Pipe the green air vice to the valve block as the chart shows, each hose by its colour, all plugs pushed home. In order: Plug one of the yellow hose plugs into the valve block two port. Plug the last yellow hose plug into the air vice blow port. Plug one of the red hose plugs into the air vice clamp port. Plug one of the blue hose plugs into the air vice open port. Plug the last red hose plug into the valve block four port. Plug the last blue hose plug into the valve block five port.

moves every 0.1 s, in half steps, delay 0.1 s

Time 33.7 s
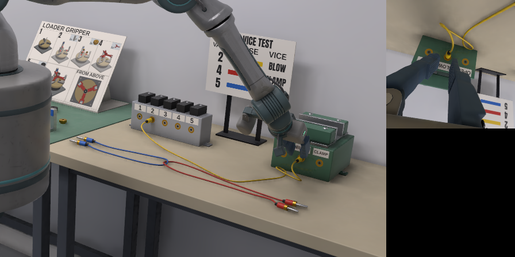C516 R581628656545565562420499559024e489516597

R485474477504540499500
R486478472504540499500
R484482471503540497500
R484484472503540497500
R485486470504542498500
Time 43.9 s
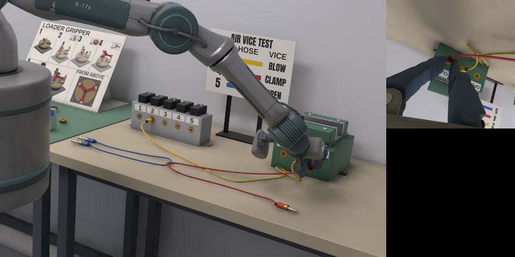C516 R593635650542556571411513543012e490543589

R513494525
R508496521
hold
hold
hold
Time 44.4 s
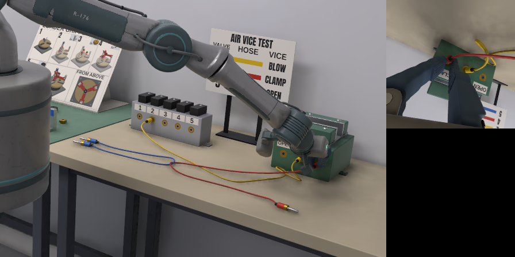C516 R596635654543556571411513543011e488551590

R494494502501500498510
R494494502501500498508
hold
hold
hold
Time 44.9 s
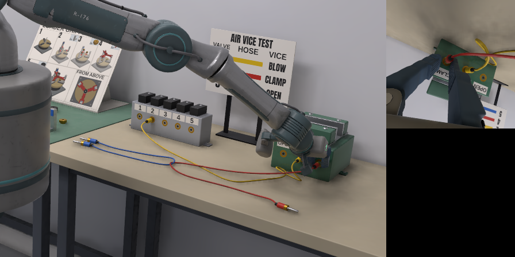C516 R596635655543556571411514543021e488551590

R489504489
R481516476
R481520474
R488508487
R490502494498500501500
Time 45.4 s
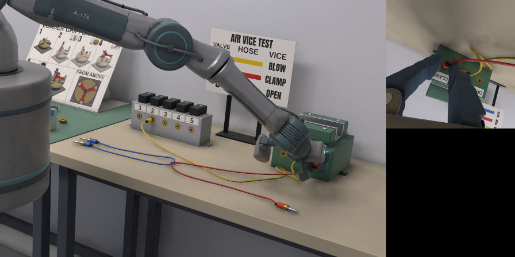C516 R595638652543555571411514543019e488551589

R493498498
hold
R493498498500500500480
hold
hold
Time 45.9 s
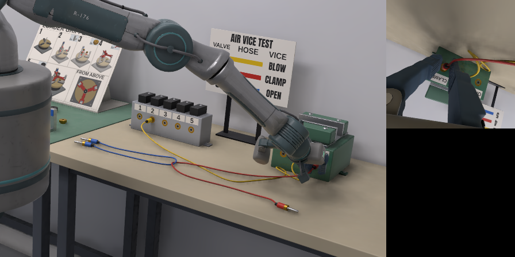C516 R595639651543556571411514543019e488551589

hold
hold
R496494507
R503492520
R508490529e467594509
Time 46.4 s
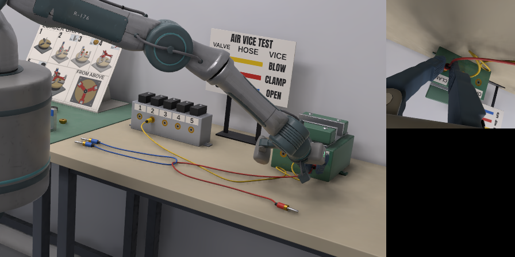C516 R595639651543556571411514543012e487554589

R504490530e462600506
Re472566506
hold
hold
R499490519e524434510
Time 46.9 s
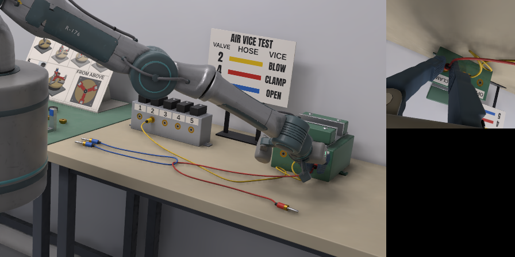C516 R596639651543557570411513544012e482567588

R494490508
R490490503
R490490503
hold
hold
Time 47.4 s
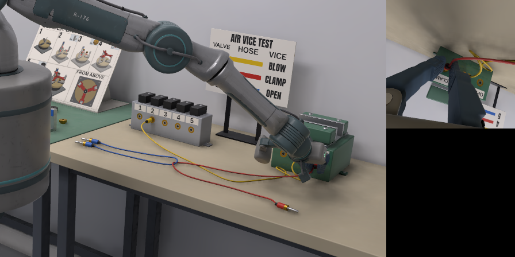C516 R596639652544556570411514544012e488551589

R491490505502498499510
R491492505502498499508
hold
hold
hold
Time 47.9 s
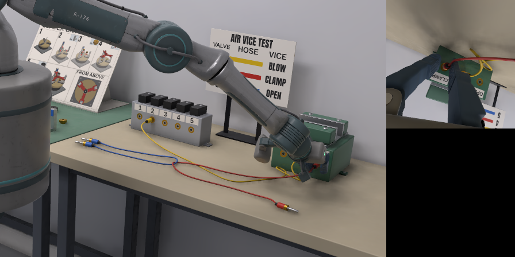C516 R595638652543556571411513543020e488552589

R491494498
hold
hold
R493496498
R493496498500500500480
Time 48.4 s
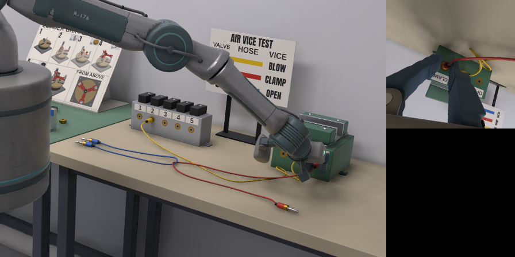C516 R595638652543556571411513543020e488551589

hold
hold
hold
R495494504
R500492515
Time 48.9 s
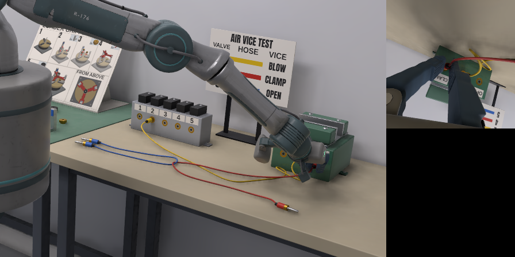C516 R595638652543556571411513543012e488552589

R507490525
R506488529499500498500e465596508
Re473568506
hold
hold
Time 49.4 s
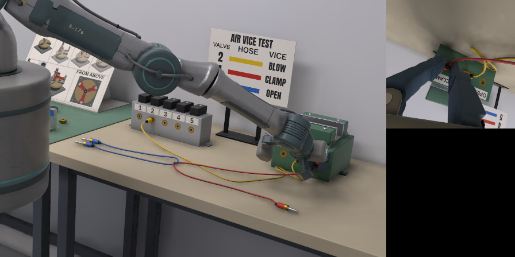C516 R597638654543557570411514544012e483566589

hold
R492488510e512464507
R490486509e523432508
R489484507e517444508
hold
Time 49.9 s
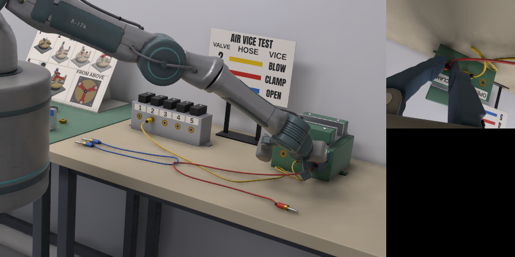C516 R597638654544556570411514544012e486556590

hold
hold
R490486507501498498512
hold
hold
hold
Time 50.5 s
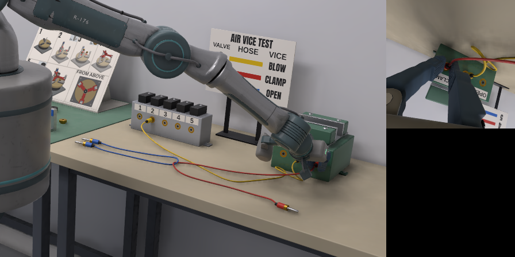C516 R597637655544556570411514544023e487555591

R491492498
R486482493
R475466492
R460444490501494502500
R442434490501486502500
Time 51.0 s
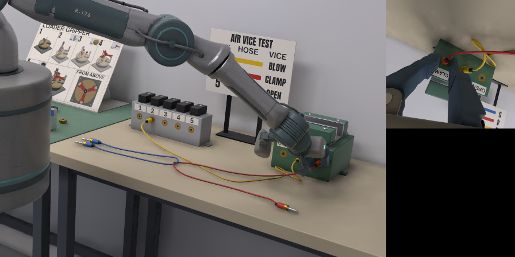C516 R594633655544555571411514543024e490538591

R418438502501476504500
R397456517501468506500
R385472528499464506500
R383482531501462506500
R383486535501462506500
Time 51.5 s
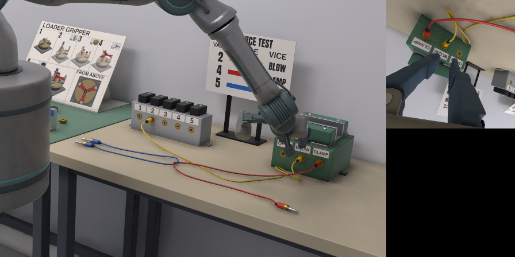C516 R571622657525556579403511522024e490516591

R381490534500462508500
R382490535500462506500
R382492533500460506500
R384492533499460506500
R383492533499462508500
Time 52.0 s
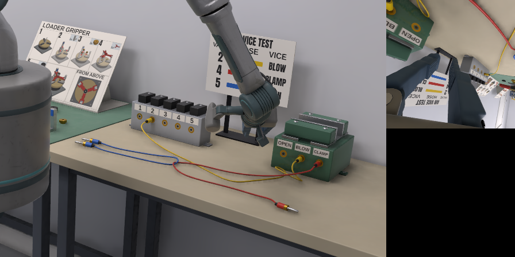C516 R542619665496556583401507490024e488507596

R382492532498462508500
R383492532498462506500
R390494529498464506500
R402494526498468506500
R424494519498476504500
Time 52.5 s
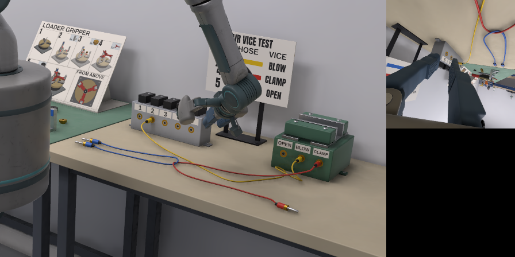C516 R514618673468557576408502460024e484502605

R447496512499482502500
R472498506
hold
R496496500
hold
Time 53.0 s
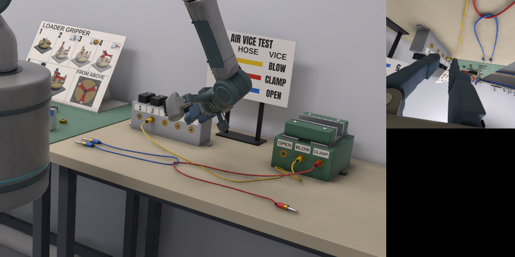C516 R505618675460557572413501451024e483502608

R493498501
R479500504499494502500
R463502509499488502500
R437504517499482502500
R415506521499476502500
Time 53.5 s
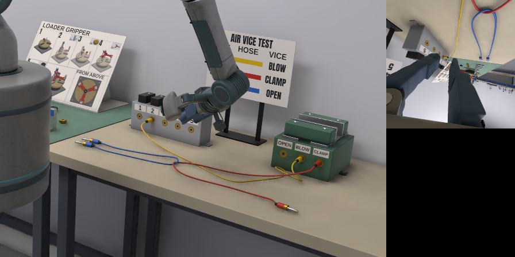C516 R498618677454556569417499445024e481502611

R397508524496470502500
R389508525496466502500
R386508526496466502500
R388510525497466503500
R389510527497466503500
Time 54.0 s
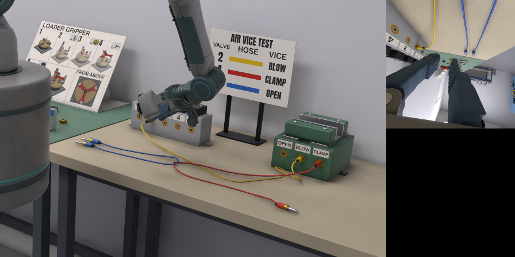C516 R471621684436557551436496423024e474501624

R389514525497466503500
R389518524496466501500
R393526524496466501500
R404534523497468502500
R417540518497472502500
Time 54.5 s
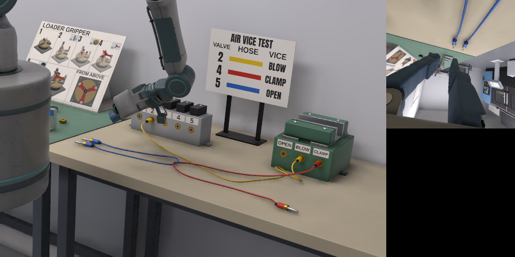C516 R444628690423557527462493408024e463506640

R441538512498482501500
R463528507500490500500
R483514501
R493504499500500500500
hold
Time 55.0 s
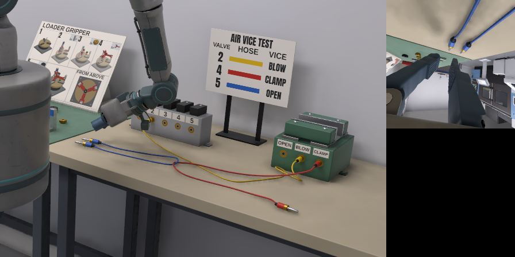C516 R435634692420557519471491405024e458513646

hold
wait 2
R503498497
hold
R503498497
hold
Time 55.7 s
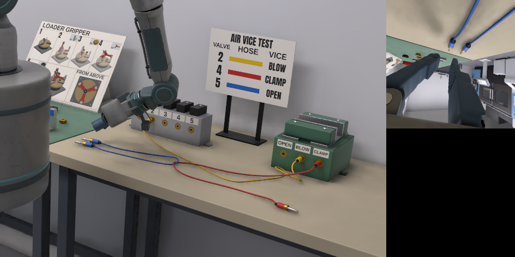C516 R436634692420557520470491405024e458513645

hold
R493510499
R488522497
R485530496
R486530498
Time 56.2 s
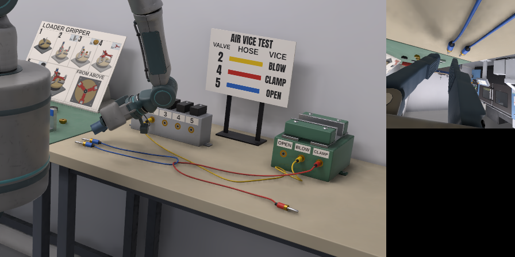C516 R434639691420557519470491405024e458516646

R488528499
R491528500
R496522500
R497516499
hold
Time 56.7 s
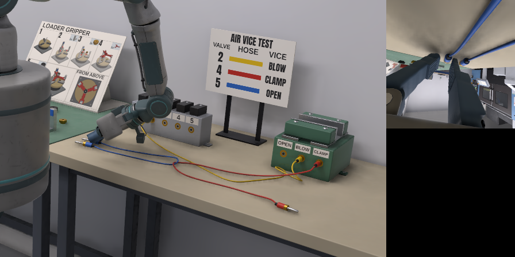C516 R432645692420557519470491405024e458523647

hold
hold
R499502498499500498484
hold
hold
R499502498500500500500
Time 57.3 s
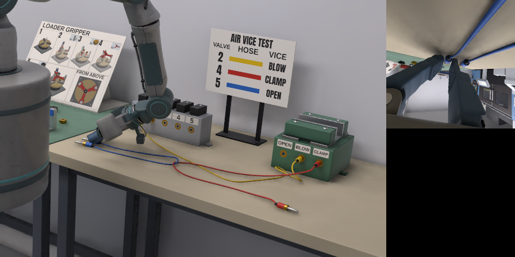C516 R432645692420557520470491405012e458523647

hold
R497502499500500500496
hold
hold
R501488497
R507472497501502497500
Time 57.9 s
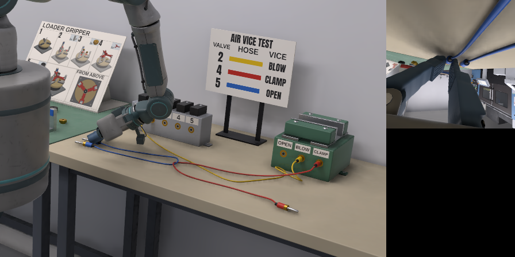C516 R433645692420557519470491405012e458522647

R521450493501508497500
R538438487500518500500
R564444481500528500500
R584460476502534499500
R596476473502536499500
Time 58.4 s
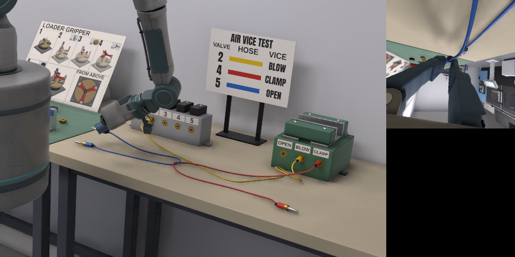C516 R443634689425558532456492411012e465509638

R599484471502538499500
R599490471502540499500
R601492471501540499500
R600494472501538499500
R600494472500538497500
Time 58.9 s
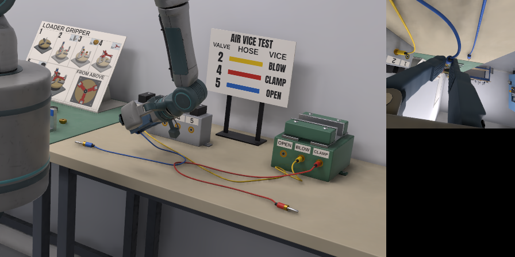C516 R469631682441558556428493431012e476507622

R599496471501540496500
R599496471500540496500
R599498471501540498500
R601498471501540498500
R601498469500540496500
